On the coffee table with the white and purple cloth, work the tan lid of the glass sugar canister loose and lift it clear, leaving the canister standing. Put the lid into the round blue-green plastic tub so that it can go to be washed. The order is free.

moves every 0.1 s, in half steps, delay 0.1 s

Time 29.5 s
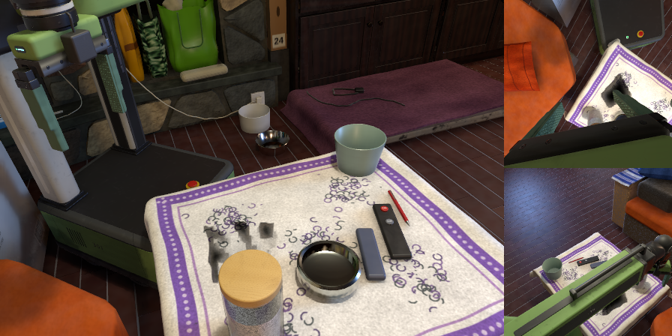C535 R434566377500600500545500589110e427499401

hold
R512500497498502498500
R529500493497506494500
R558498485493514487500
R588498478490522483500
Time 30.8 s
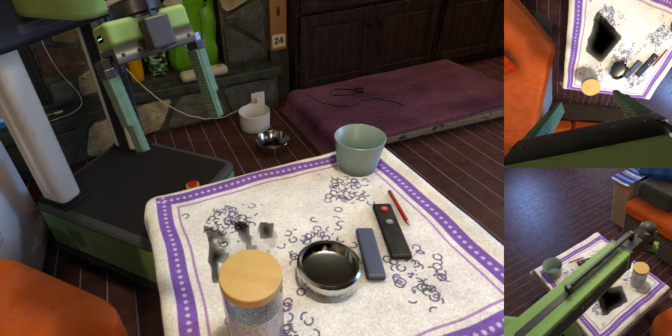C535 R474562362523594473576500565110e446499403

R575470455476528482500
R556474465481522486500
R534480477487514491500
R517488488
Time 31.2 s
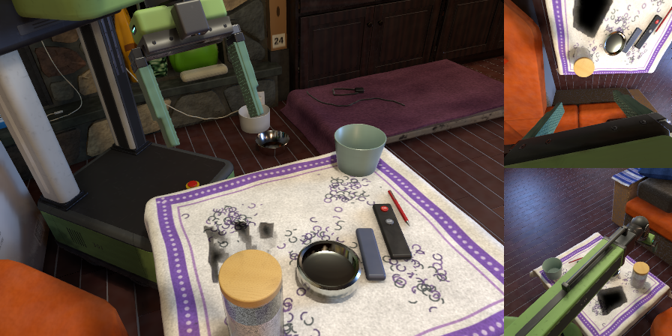C535 R485558356526587459585500553110e455499405

R507494495
hold
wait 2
R500502500
R500510500e500510500
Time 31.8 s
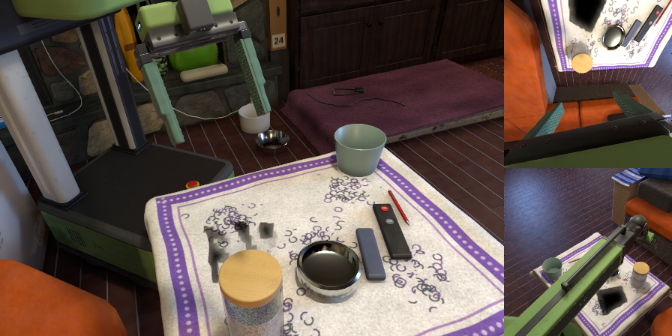C535 R487557354526585455586500551110e457499406

R500522500e500522500
R500534500e500534500
R500546500e500544498
R500558500e502552496
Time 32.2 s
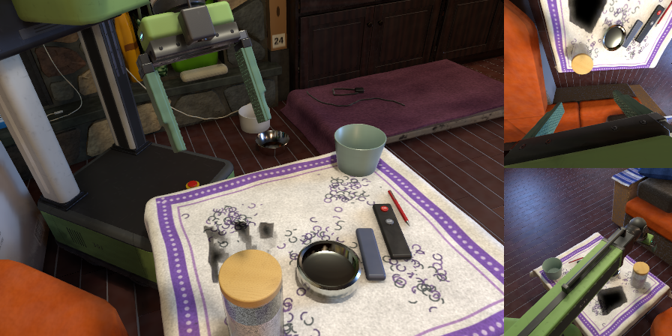C535 R487560354526585455586500551110e457502406

R500568500e505556492
R500572500e505558490
R500568500e503558494
R500568500e502558496
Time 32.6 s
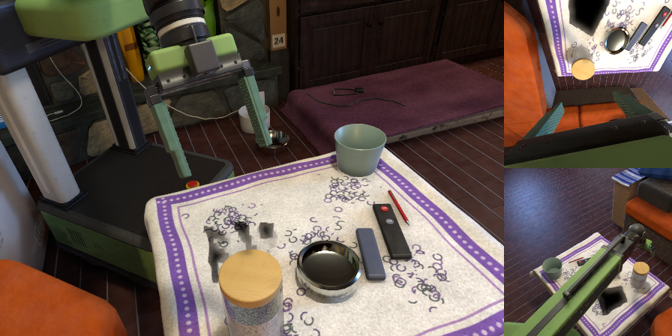C535 R487570354526586457586500551110e457511405

R500566500e502558498
R500566500e502558498
R500568500e502558498
R500568500e502558498
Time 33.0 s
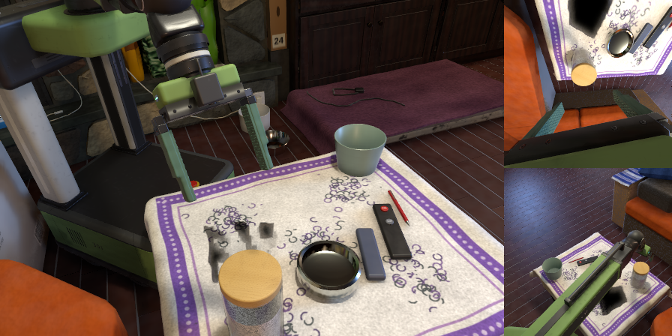C535 R487579354526586457586500551110e457521405

R500566500e502558498
R500566500e500558498
R500568500e502558498
R500566498e502558498
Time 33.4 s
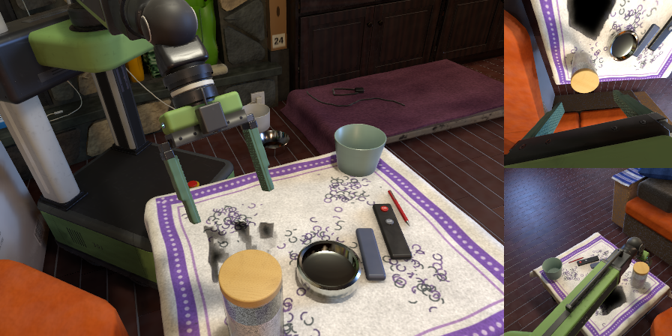C535 R487590354526586457586500551110e457531405

R500566500e502558498
R500566500e500558500
R500566500e502558500
R500566500e502558498
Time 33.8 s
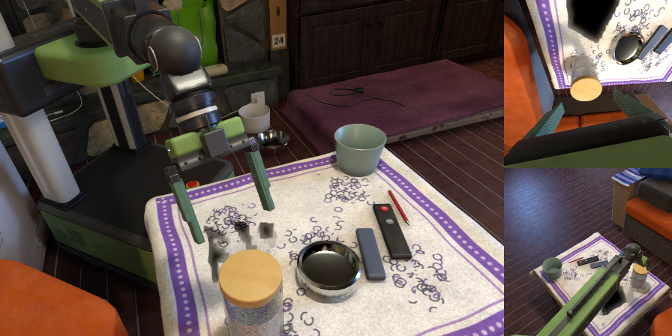C535 R487600354526586457586500551110e457541405

R500566500e502558498
R500562500e500558502
R500554500e497558506
R500542500e497546506
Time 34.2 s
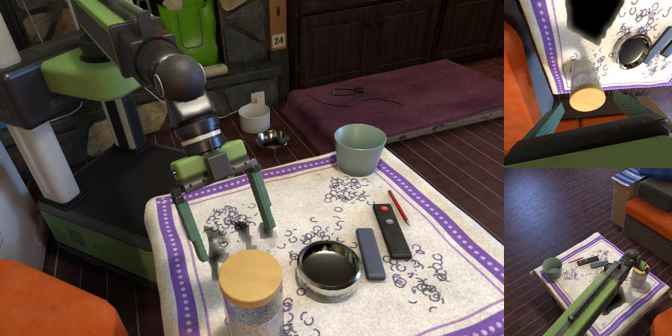C535 R487610354526586456586500551110e457551405

R500526500e498530504
hold
hold
hold
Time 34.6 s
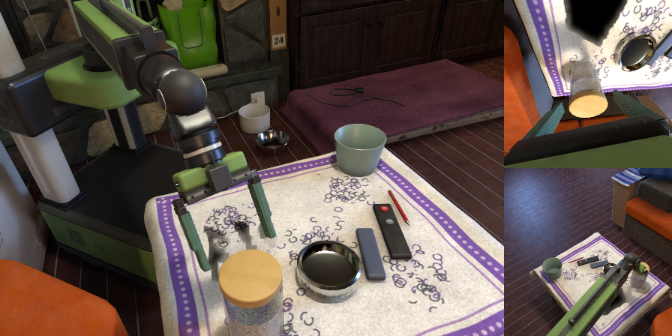C535 R487615354526585455586500551110e457557406

R500500496
R501502490
R504508484506500503500
R504516480511500507500
R506522480519500512500
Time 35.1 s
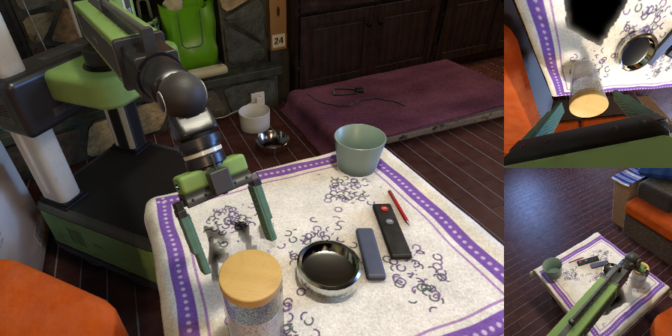C535 R487615352526586457586500551110e457558404

R507526485523500514500
R507524489521500514500
R505520490519500512500
R503512494
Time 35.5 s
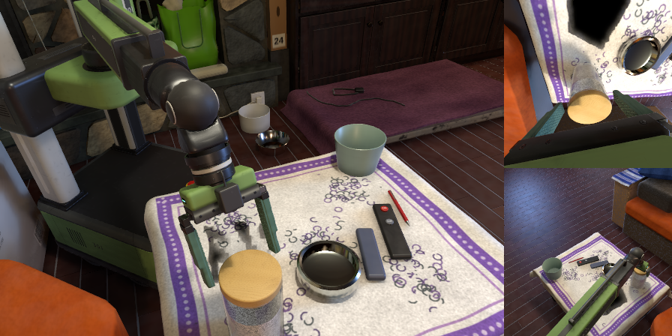C535 R488619350519592467586500551110e462557395

hold
hold
hold
R500500500500500500475
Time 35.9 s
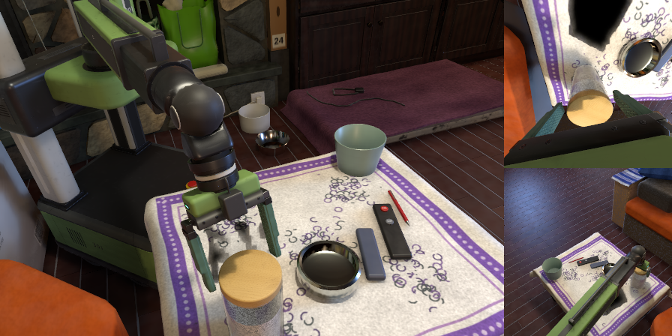C535 R488620349517594471586500551110e465557391

hold
hold
hold
hold
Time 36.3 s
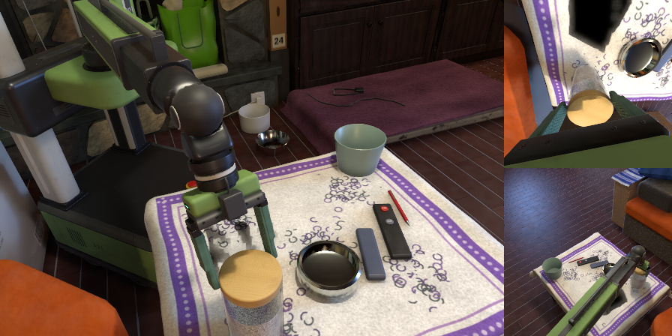C535 R488620349517594471586500551095e465557391

hold
R500496500
R500482500e500482500
R500464500e500464502
R500444500e498452504
R500436500e497444506
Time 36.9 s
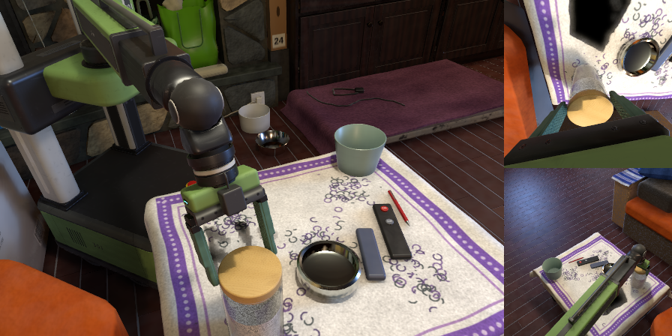C535 R488617349517594471586500551095e465555391

R500436500e498442504
R500446500e502444498
R500464500e502462498
hold
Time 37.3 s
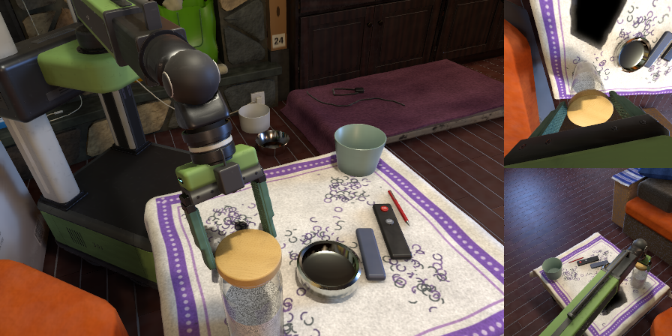C535 R488607349517594470586500551095e464545391

hold
hold
R511504513504502502500
R521508530510504505500
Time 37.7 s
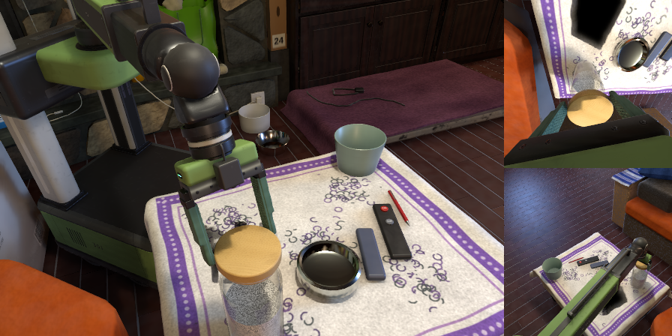C535 R488606349517594471586500551095e465543391

R541514556517508510500
R555516580525510514500
R565516599531512517500
R572514611533514517500
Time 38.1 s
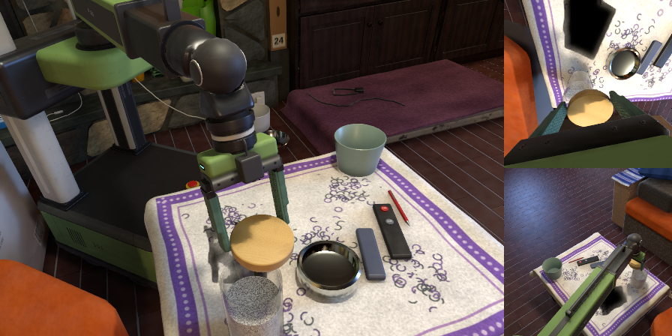C535 R494608357512597478588500547095e472543393

R575510620535514515500
R575506622533514513500
R575502624533512513500
R575498624533512513500
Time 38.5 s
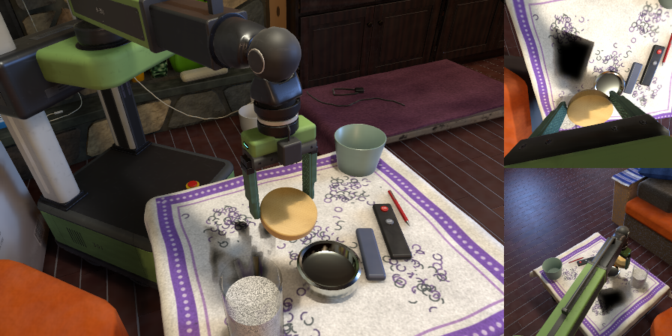C535 R508610378501600497592500539095e489543398

R575496624533512511500
R573492623531512511500
R573488623531512509500
R572484625529512509500
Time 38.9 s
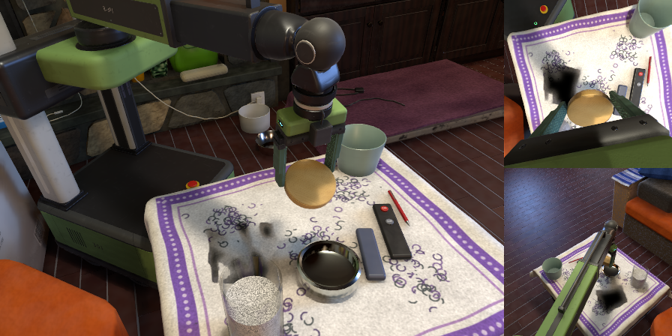C535 R520609398494599515594500533095e504543405

R572482625529512509500
R573480623529510509500
R573478623529510507500
R573474623527510507500
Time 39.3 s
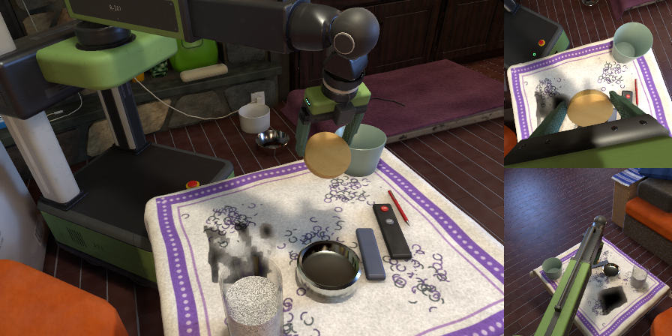C535 R532607419491595531596501527095e517543413

R573472623528510505500
R573470623528510505500
R573470621528510505500
R573468623528512505500
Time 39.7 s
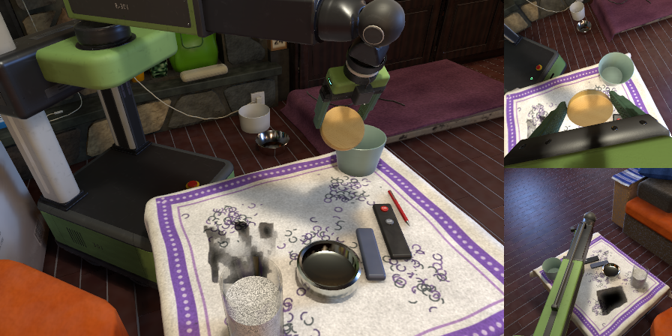C535 R544602439490589545598500522095e529543422

R571466621528512505500
R571464621528510505500
R569464617528510503500
R564466607526510502500
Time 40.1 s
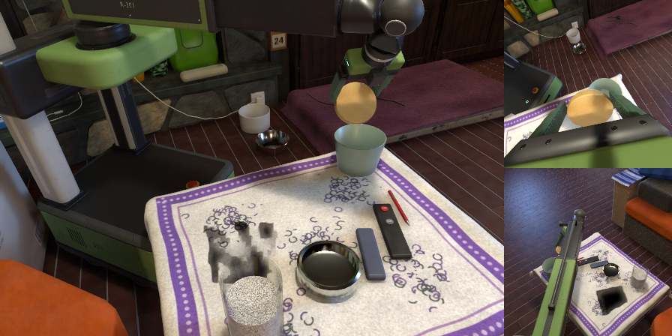C535 R556597459490581558599501516095e540543431

R552470587520508502500
R538476564516506500500
R522484538
hold
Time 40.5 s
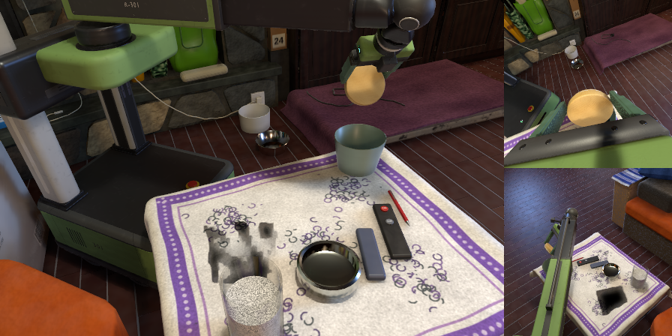C535 R564593473492574567599500512095e547543438

hold
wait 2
R500502500
R500512500e502512500
R500526500e502526500
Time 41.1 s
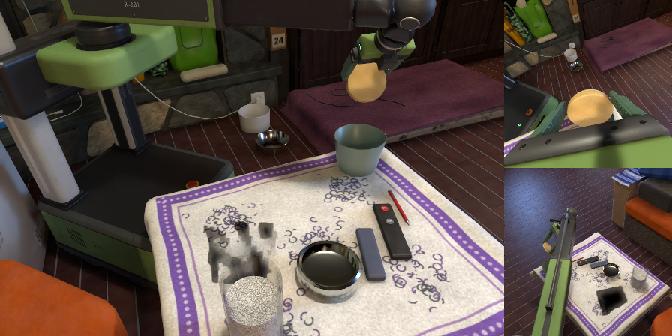C535 R565592474493573568599500511095e548543439

R500544500e502542500
R500558500e502552502
R500568500e501558506
R502570500e501558506
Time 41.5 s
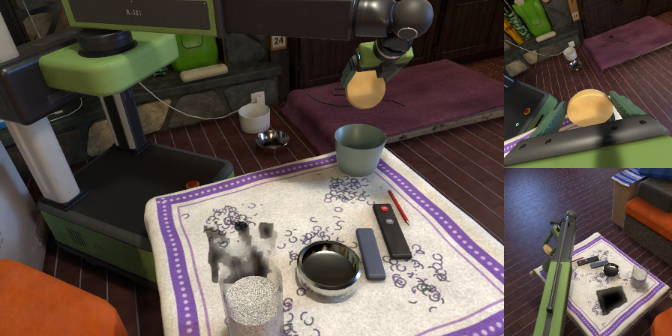C535 R565597474493573568599500511095e548549440

R502568500e502558504
R500568500e502558502
R500564498e500558500
R500564500e500558500
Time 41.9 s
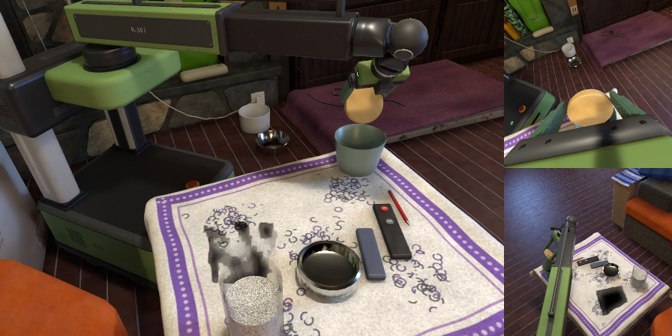C535 R565609474493574566599500511095e548559440

R500564498e502558500
R500564500e502558500
R500564500e502558500
R500560500e502558498
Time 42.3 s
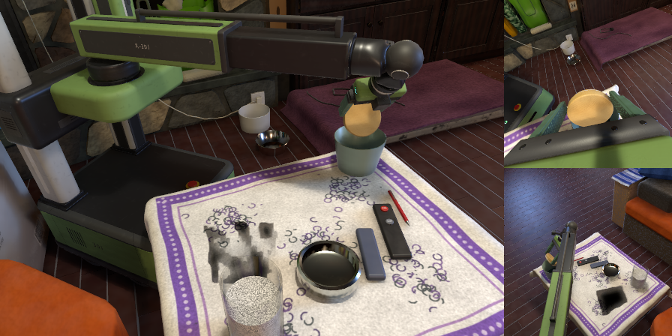C535 R565619474493574566599500511095e548569440

R500550500e503558494
R500534500e503542494
R500518500e502522496
hold
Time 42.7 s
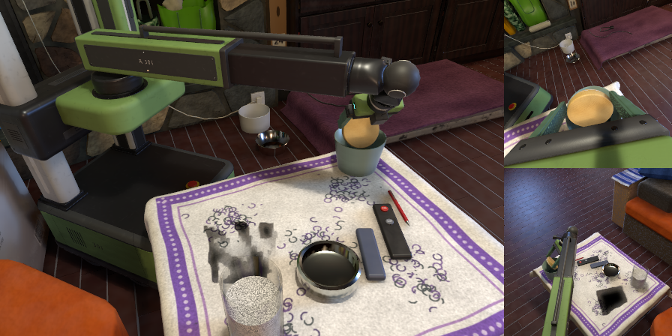C535 R565627474493574567599500511095e548578440

hold
hold
R502500498500500502500
hold
R504500498
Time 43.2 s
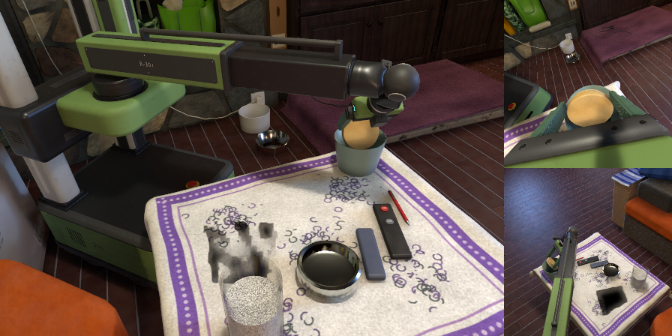C535 R565628474493573568599500511095e548579439

R504500498
hold
hold
hold
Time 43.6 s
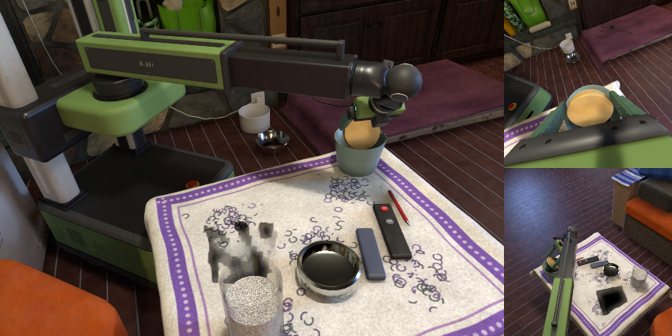C535 R566628474492573568599500511095e549579439

hold
R500510500e502510500
R500526500e502528500
R500544500e502544500
R500554500e502554500
R500552500e502554500
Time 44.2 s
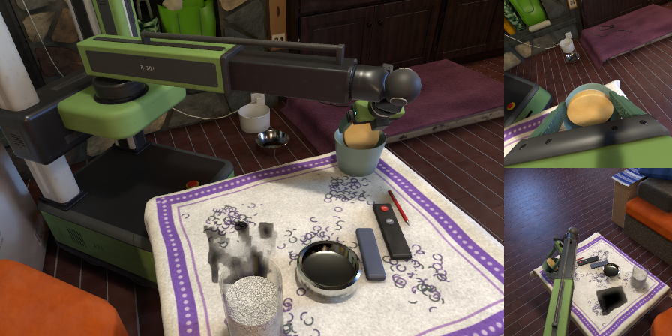C535 R566631474492573568599500511095e549582439

R500538500e502540500
hold
hold
hold
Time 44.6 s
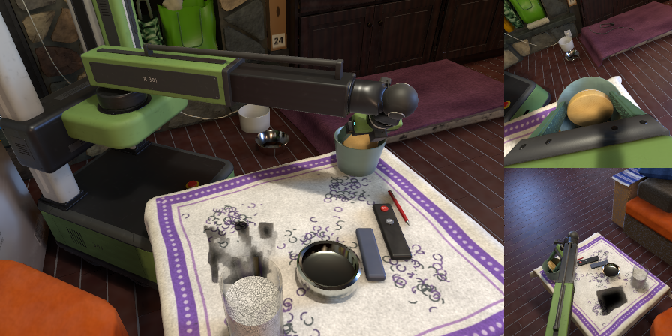C535 R566639474492573568599500511095e549590439

hold
R500500500500500500514
R500500500500500500503
hold
hold
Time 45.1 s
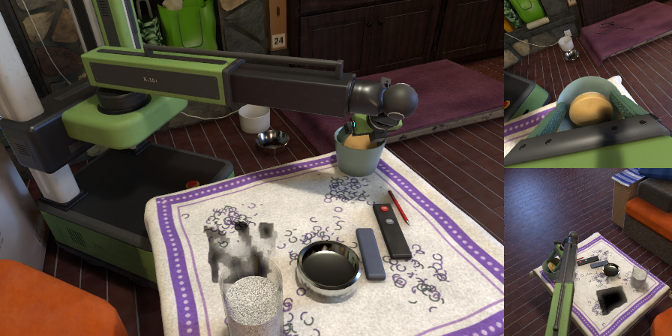C535 R566639474492573568599500511098e549590439

hold
hold
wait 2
R500496500
R500484500e502486500
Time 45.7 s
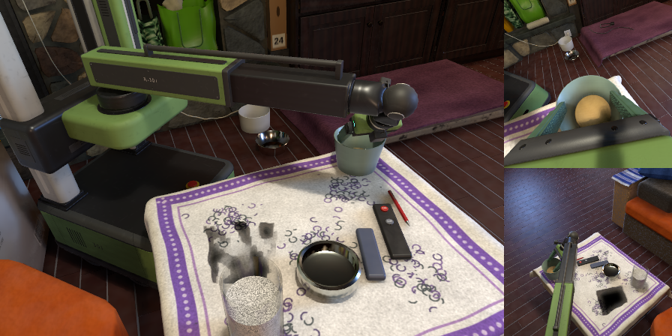C535 R566639474492573568599500511098e549590439

R500468500e502468500
R500448500e502454496
R500434500e503446492
R500428500e503442492
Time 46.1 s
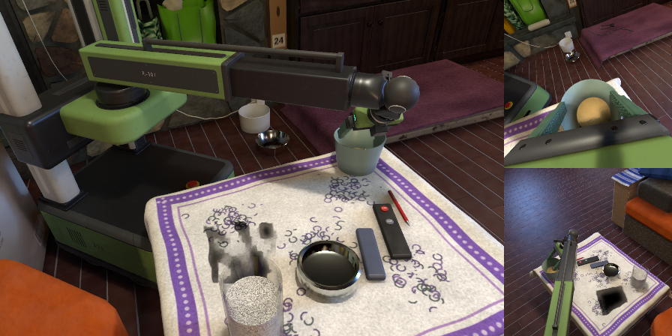C535 R566635474492573568599500511098e549586439

R500432500e503442494
R500434500e502442498
R500434500e502442498
R500438500e502442500
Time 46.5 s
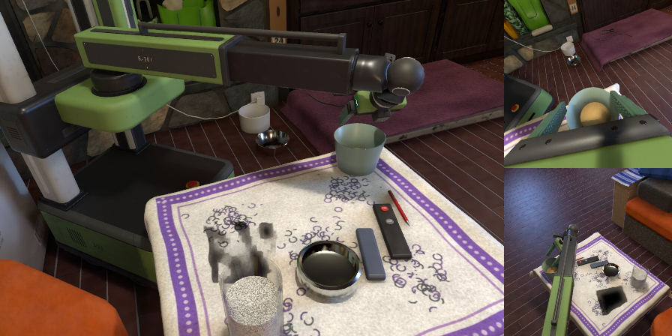C535 R566623474492572569599500511098e549576438

R500450500e501444506
hold
R500486500
hold
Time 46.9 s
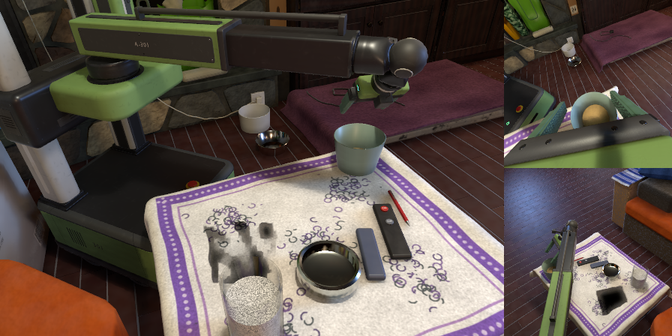C535 R566615474492573568599500511098e549566439

hold
hold
hold
hold
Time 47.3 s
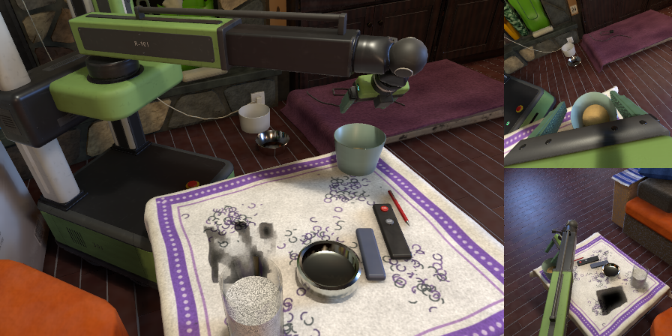C535 R566615474492573568599500511098e549566439

hold
hold
hold
hold
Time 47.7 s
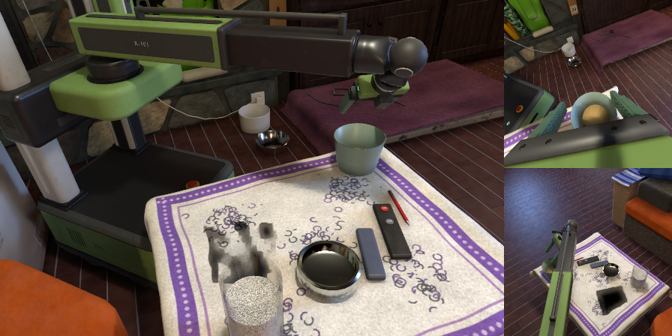C535 R566615474492573568599500511098e549566439

done
